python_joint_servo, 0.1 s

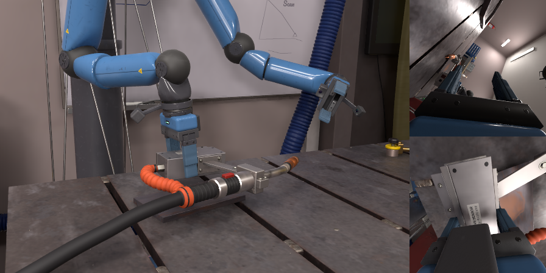R joints 16 -26 122 4 -92 -65, 285 -258 48, 8 5 -100, 76 -65 3, 71. L joints 4 24 53 84 -90 -170, 574 29 166, 6 -99 -11, 40 -8 91, 70. Torso joints 713. Camera 665 -1094 333, -36 91 -23, 93 37 1
right.servo_j([0.279, -0.454, 2.130, 0.072, -1.613, -1.143])
right.gripper.move(0.071)
left.servo_j([0.074, 0.417, 0.924, 1.460, -1.563, -2.963])
left.gripper.move(0.070)
torso.move(0.713)

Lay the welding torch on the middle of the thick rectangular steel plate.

right.servo_j([0.275, -0.488, 2.125, 0.070, -1.527, -1.128])
right.gripper.move(0.060)
left.servo_j([0.075, 0.414, 0.928, 1.461, -1.565, -2.963])
